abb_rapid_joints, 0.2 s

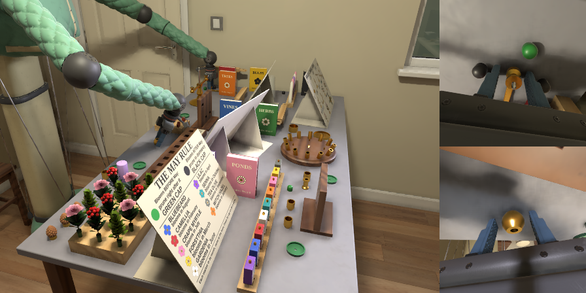R joints 58 33 -100 88 -100 84 -140, 601 -157 19, -44 -16 -88, 33 -94 0, 55. L joints 44 57 -73 67 76 -60 0, 743 647 15, 0 0 -100, 17 99 0, 43. Torso joints 937. Base. Camera 1042 -1545 750, -9 88 -47, 99 11 0
T_ROB_R: MoveAbsJ [57.9,33.2,-100.3,88.3,-99.8,83.8,-140.3], vmax, fine, tool0;
T_ROB_R: g_MoveTo 54.9;
T_ROB_L: MoveAbsJ [44.5,57.3,-72.9,66.7,75.8,-60.0,-0.4], vmax, fine, tool0;
T_ROB_L: g_MoveTo 42.6;
Set_torso [936.6];
Set_base [0.0,0.0,0.0];

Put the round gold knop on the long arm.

T_ROB_R: g_MoveTo 26.9;
T_ROB_L: MoveAbsJ [44.5,57.3,-72.9,66.5,76.0,-60.1,-0.6], vmax, fine, tool0;
T_ROB_L: g_MoveTo 14.6;
